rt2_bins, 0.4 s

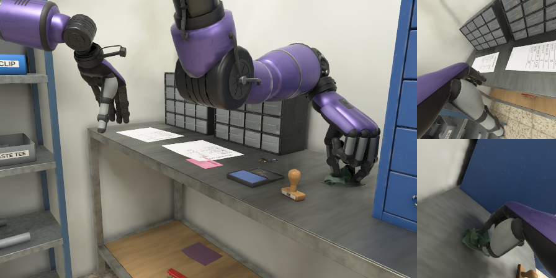R 585 -807 911, 3 3 -100, -67 -74 -4, 14, tips 26 53 217, 36 110 220, 3 76 130, -17 71 116, -37 68 104. L 764 -25 1007, 0 0 -100, -100 0 0, 168, tips 26 19 216, 37 -182 218, 7 -183 219, -22 -184 213, -49 -181 180. Camera -349 -502 1207, 97 11 -22, 11 -99 1

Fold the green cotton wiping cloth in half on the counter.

0 128 128 128 128 128 128 255 129 143 125 125 116 124 132 127 122 128 128 123 128 129 124 128 128 128 128 128 128 0 128 128 128 128 128 128 128 128 128 128 128 128 128 128 128
